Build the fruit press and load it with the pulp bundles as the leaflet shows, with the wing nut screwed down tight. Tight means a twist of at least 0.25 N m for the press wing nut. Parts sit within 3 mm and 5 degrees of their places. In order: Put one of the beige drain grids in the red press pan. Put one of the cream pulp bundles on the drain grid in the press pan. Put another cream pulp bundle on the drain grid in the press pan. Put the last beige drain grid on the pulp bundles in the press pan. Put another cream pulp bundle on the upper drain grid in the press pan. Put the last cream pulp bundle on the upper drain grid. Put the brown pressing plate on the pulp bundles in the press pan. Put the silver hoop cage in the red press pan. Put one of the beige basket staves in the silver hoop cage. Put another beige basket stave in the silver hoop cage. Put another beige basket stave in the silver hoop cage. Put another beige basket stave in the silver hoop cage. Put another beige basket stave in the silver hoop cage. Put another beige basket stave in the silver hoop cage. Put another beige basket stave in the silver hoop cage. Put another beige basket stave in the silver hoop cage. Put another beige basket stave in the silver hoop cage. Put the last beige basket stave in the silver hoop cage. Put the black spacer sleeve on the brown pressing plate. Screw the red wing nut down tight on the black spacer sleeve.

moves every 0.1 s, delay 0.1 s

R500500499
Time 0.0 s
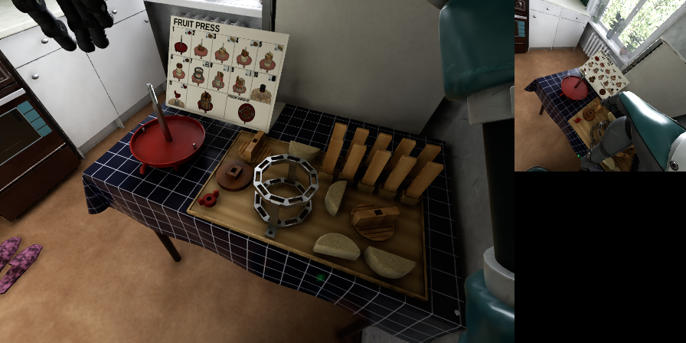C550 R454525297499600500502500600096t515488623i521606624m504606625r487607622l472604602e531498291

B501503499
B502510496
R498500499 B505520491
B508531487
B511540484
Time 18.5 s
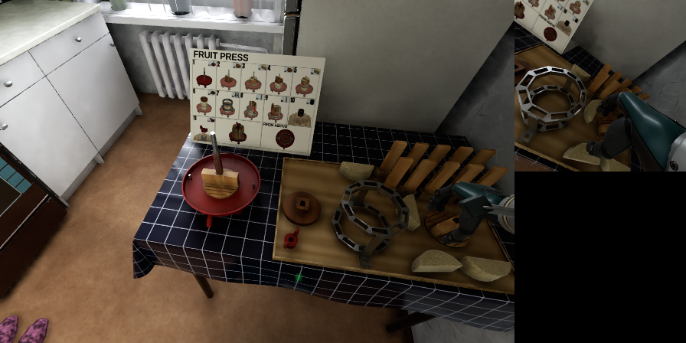C550 R597611309496600503517498598058t515510625i524583625m506583625r490540566l479539560e623558208

R558505476499500498500e486502465
R555511476499500498500e488503474
R543523481499500498500
R531535486
R517535493
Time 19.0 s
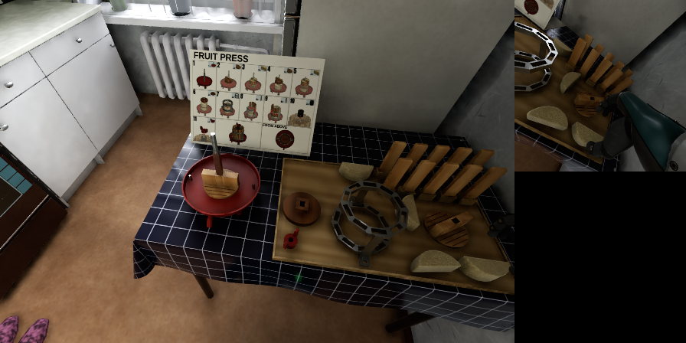C550 R625620298499600501518499598058t515510625i524583625m506583625r490540566l479539560e617560192

R506530497
R500517499500500499500
R499506500
R499500500
hold
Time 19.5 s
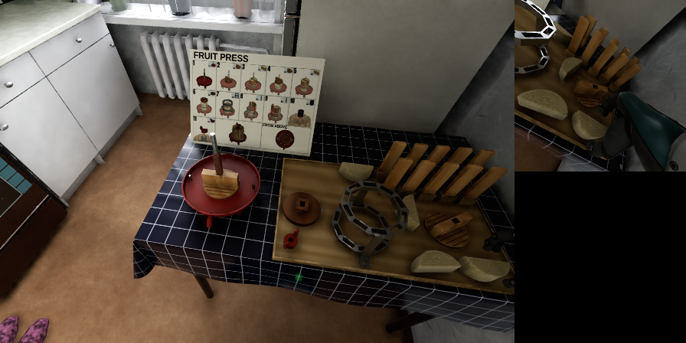C550 R628630296500600501517499598058t515510625i524583625m506583625r490540566l479539560e617559193

R499500500t500502500i499497500m500497500
R498506501500499499500t500507500i499492500m500492500
R497514502t500511500i500488500m500488500e503503507
R498517502t500511500i500489500m500489500e503503506
R499515501t500505500i500495500m500495500e503502507
R498509500t500504500i500501500m500501500e502500505
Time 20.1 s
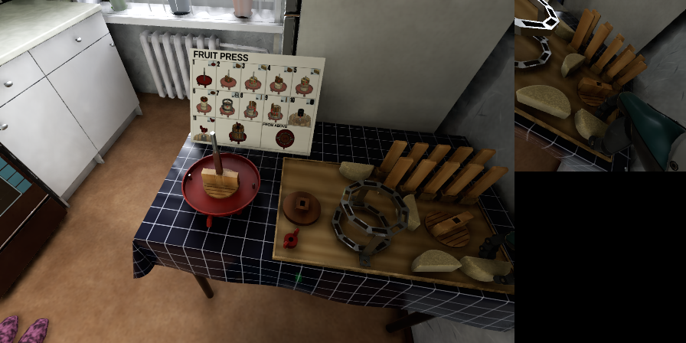C550 R628635297501600501516499599036t515521625i524571626m506571625r490540566l479539560e618559195

R498504499t500505498i500498499m500498499e501500503
Rt501513497i499492498m500493498r500500497l500500498e500501500
Rt502519495i499488498m500489497
Rt502520495i499488498m500489497r500500497l501500497
Rt502521495r500500497l501501497
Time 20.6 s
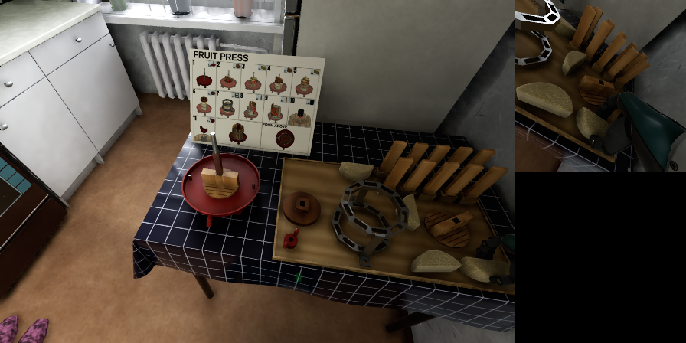C550 R628637297501600501517499599033t515522624i524570625m506570625r490540564l479539558e618560195

Rr500500497
Rt502520495r500500497l500500498
R499500500t502519495r500500497l500500498
R499501501t501518496i499491498m500492498l500500498
Rt501517496r500501497l500501498
Rt501516496i499492498l500501498
Rm499493498
